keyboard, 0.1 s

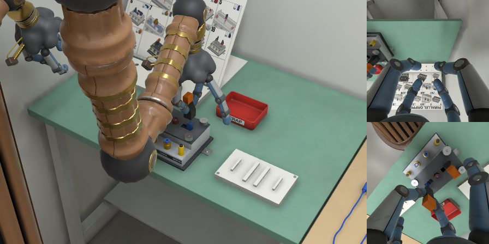R 20 955 1164, 1 100 0, 56 0 83, 17, tips 0 -19 178, 116 0 177, 0 18 179, -116 0 176. L -333 881 1280, 26 88 39, -94 33 -12, 50, tips 0 35 179, 35 0 179, 0 -35 179, -34 0 179. Base. Camera 1102, 0 66 75, 100 0 0

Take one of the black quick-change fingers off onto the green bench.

R> d8 r9 s1 x15 L> x1
